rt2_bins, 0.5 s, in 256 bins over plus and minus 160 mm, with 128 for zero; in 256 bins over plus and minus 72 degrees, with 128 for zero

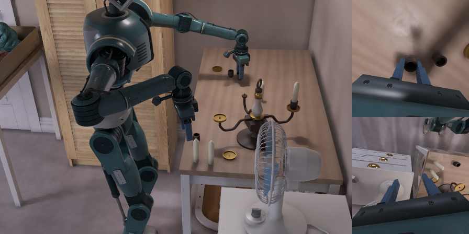R 316 -376 1082, 9 2 -100, -29 96 -1, 60. L 541 450 865, 0 0 -100, -30 96 0, 29. Base. Camera 399 -1610 1940, -8 84 -54, 100 7 -3

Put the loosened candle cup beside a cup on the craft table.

0 128 128 128 128 128 128 115 128 129 123 128 128 128 198 128 128 128
